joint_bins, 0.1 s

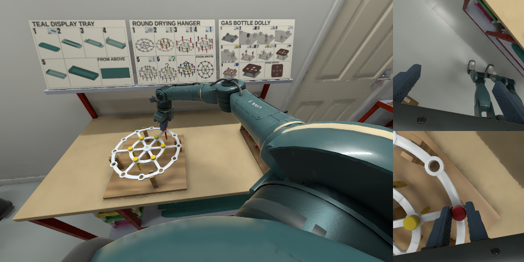R joints 85 29 -102 53 96 -64 -6, 642 -245 943, 19 10 -98, 49 -87 0, 23. L joints -23 116 29 103 114 -88 24, 406 398 1162, 0 0 -100, 0 -100 0, 110. Torso joints 470. Base. Head -37 42. Camera 96 -51 1406, 59 -45 -67, -61 -79 0

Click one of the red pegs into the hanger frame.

128 128 128 128 128 128 128 73 128 128 128 128 128 128 128 255 128 128 128 128 128 128
